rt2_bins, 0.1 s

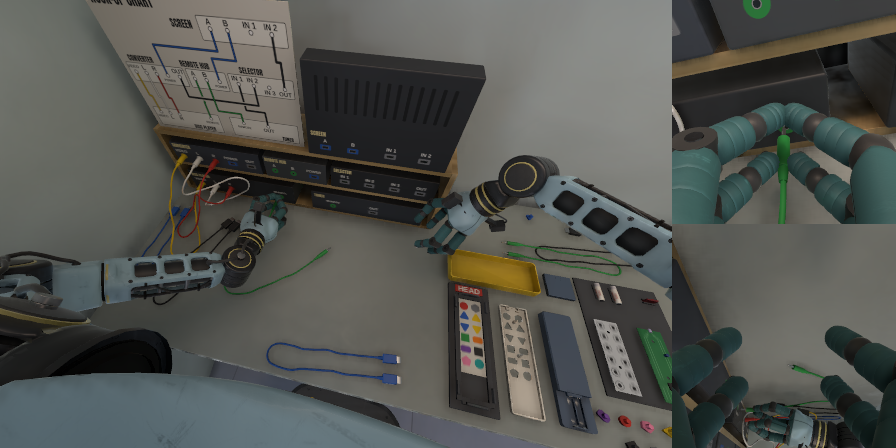R 501 -70 916, -7 50 -87, -99 -13 0, 50, tips 18 -33 131, 19 33 131, -19 33 131, -19 -33 131. L 519 314 864, 97 10 -23, 5 -98 -21, 0, tips 19 6 130, 19 -5 130, -19 -10 131, -19 10 130. Base. Head 17 54. Camera 123 22 1422, 55 17 -82, 29 -96 0

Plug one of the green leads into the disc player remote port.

0 128 128 128 128 128 128 140 128 128 128 128 128 128 128 128 128 128 128 128 128 128 128 128 128 128 255 128 128 128 128 128 128 128 128 128 128 128 128 128 128 128 128 128
